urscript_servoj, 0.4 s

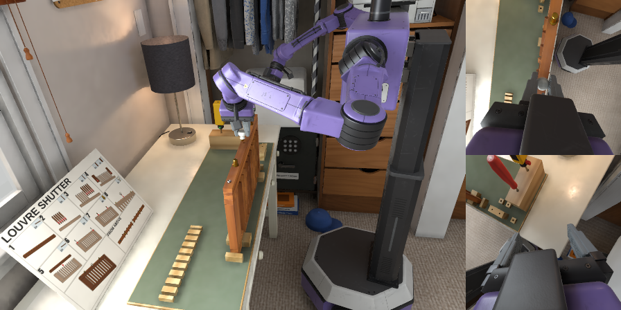R joints 106 64 53 108 -63 -37 -9, 532 -210 202, 32 50 -81, 76 -64 -10, 94. L joints 133 106 55 118 -39 -109 -26, 385 392 305, 9 -41 -91, -98 -22 0, 24. Torso joints 841. Base. Camera 5 1208 746, 40 -77 -50, -91 -41 -9
servoj([1.8463, 1.1154, 0.9237, 1.8851, -1.1081, -0.6484, -0.1494]) # right
rq_move(0) # right
servoj([2.3263, 1.8519, 0.9641, 2.0528, -0.6861, -1.8984, -0.4485]) # left
rq_move(190) # left
set_torso([0.841])
set_base([0.000, 0.000, 0.0000])

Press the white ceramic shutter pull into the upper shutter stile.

servoj([2.3184, 1.8701, 0.9397, 2.0698, -0.7248, -1.8657, -0.4695]) # left
rq_move(255) # left
set_base([0.000, 0.000, -0.0001])
